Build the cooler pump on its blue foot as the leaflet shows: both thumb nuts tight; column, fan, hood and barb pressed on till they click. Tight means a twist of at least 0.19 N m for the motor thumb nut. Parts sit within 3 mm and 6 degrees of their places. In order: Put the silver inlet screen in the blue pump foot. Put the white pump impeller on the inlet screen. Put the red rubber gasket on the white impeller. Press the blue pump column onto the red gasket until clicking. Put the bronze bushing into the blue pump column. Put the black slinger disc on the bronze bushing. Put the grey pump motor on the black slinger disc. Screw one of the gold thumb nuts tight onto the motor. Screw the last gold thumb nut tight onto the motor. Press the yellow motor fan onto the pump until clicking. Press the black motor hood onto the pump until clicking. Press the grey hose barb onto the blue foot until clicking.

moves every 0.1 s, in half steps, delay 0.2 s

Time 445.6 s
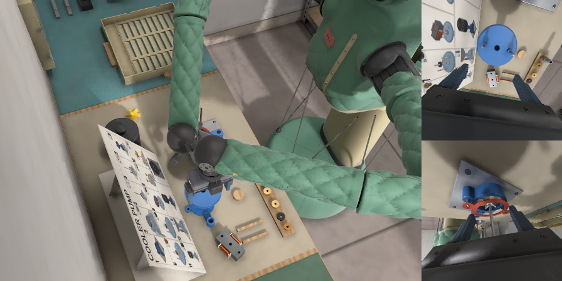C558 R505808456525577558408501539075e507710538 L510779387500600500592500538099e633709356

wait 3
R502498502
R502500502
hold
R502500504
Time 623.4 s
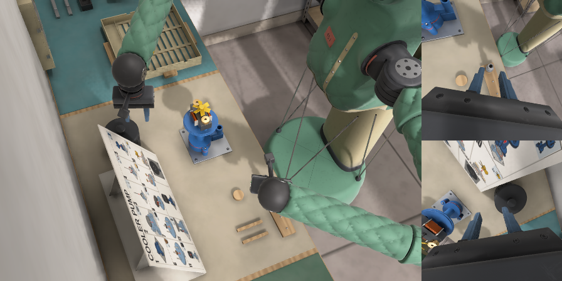C558 R455777445501600500400501494046e500703566 L556799410508579561599500487032e674761344

R462520498498490502500e494544462
R482504500
hold
hold
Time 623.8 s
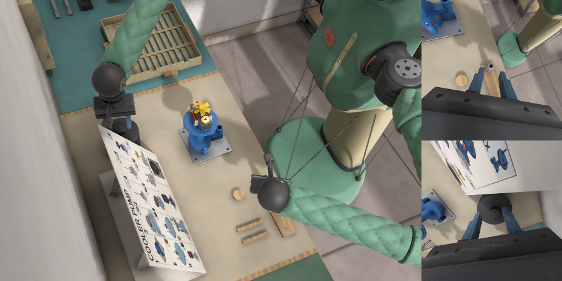C558 R443784444501600500401501484046e497713560 L556799410508579561599500487032e674761344

hold
hold
hold
hold
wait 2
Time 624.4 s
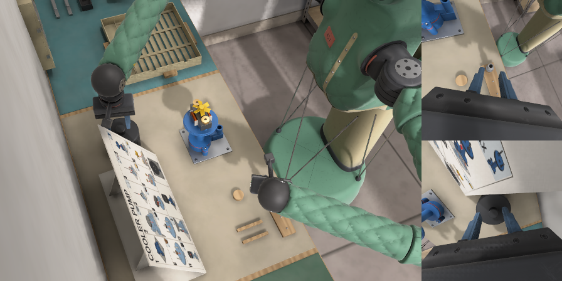C558 R443784444500600499401500484046e497713559 L556799410508579561599500487032e674761344

R502504512
R502516522
R498532532
R496544534
R498546526
R500538516
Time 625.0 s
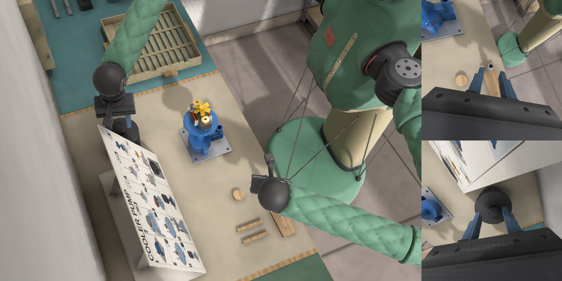C558 R443788447500600499401500484046e496714563 L556799410508579561599500487032e674761344

R504528506
R504522502
R502514502502500500500
hold
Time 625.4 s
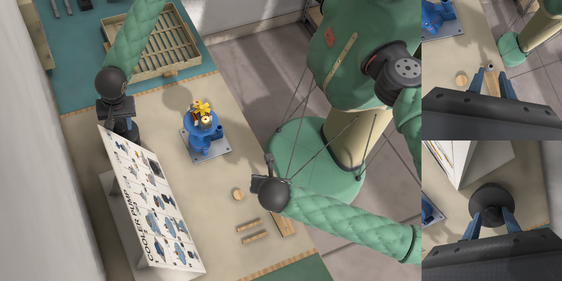C558 R442796450500600499401500483046e494718566 L556799410508579561599500487032e674761344

hold
R500502504
R502502504504500498472
hold
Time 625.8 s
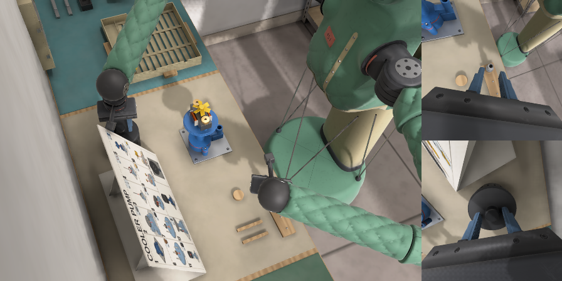C558 R443798450499600498401499483046e493718567 L556799410508579561599500487032e674761344

hold
hold
hold
hold
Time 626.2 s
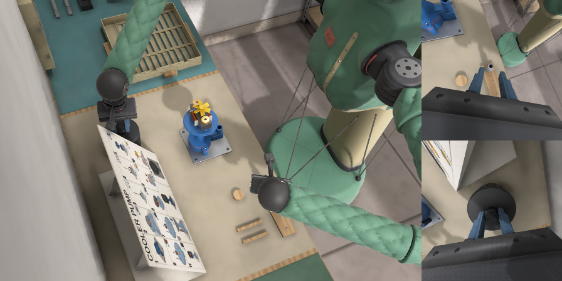C558 R443798450499600498401499483029e493719567 L556799410508579561599500487032e674761344

R500484502
R502464504
R510440508
R522422514e512466500
R540408528
R552404538
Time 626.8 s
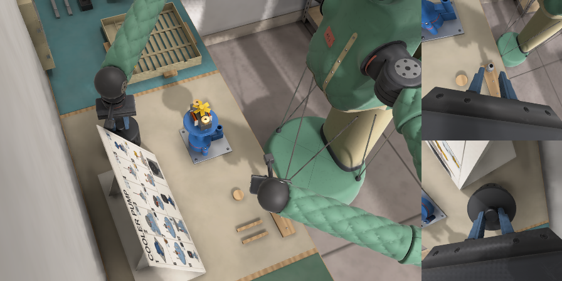C558 R443792451500600500401500483029e494716567 L556799410508579561599500487032e674761344

R556408540
R558408538
R560410536e520454528
R560410534e522454526
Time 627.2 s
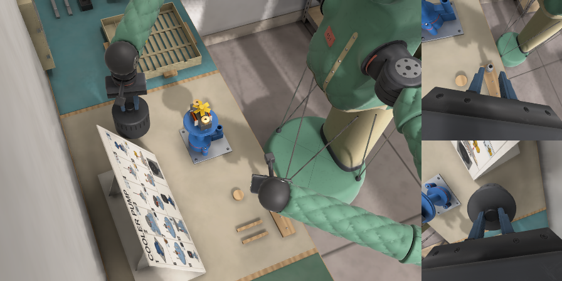C558 R453773457499600499401499483029e498703576 L556799410508579561599500487032e674761344

R568410532e524456524
R572414528
R578424514
R586432500
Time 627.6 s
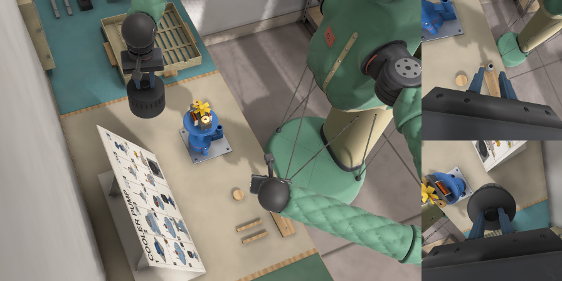C558 R465755464499600500401499483029e503691586 L556799410508579561599500487032e674761344

R592446481e522468476
R598460467e522468462
R600466461
R594476461
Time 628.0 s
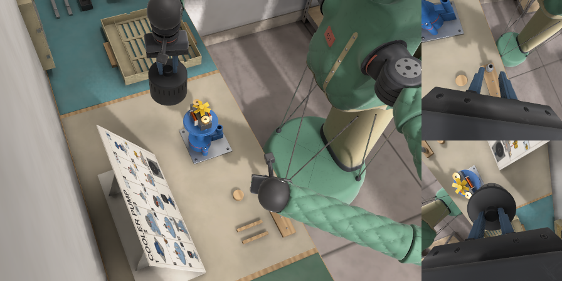C558 R483742464500600500401500483029e509682589 L556799410508579561599500487032e674761344

R572502470
R552532478
R524562492e486522472
R508580500e480530478
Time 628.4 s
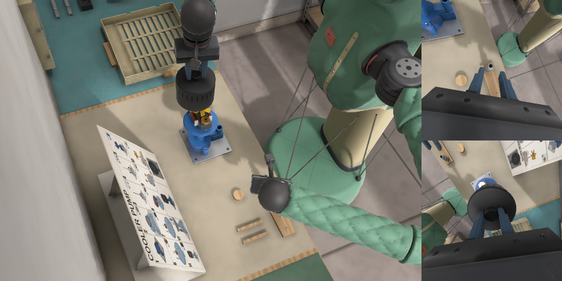C558 R502738456499600500401499483029e513677583 L556799410508579561599500487032e673761344

R504574504e478532480
R504560504e482530480
R504544502
R502534502
